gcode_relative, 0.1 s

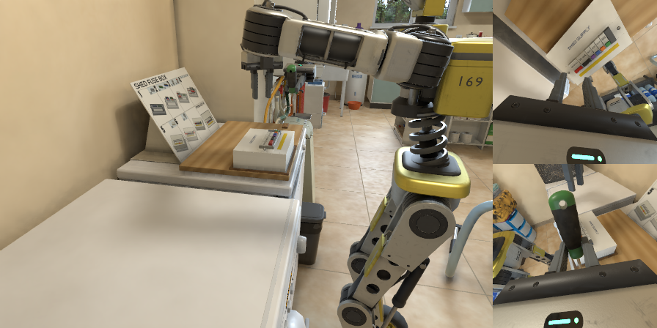R 406 -184 1072, 2 91 -42, 100 -2 1, 27. L 438 38 1087, 0 -1 -100, -73 -68 0, 31. Base. Camera 100 948 1277, 36 -85 -39, -92 -39 -1

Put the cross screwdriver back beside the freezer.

T1 G91 G1 X1.5 Y-7.9 Z-4.8 A-3.6 B-0.2 C0.8 S16.9
T2 G91 G1 X-2.8 Y5.0 Z-9.7 A-0.1 B0.0 C-3.9 S27.9
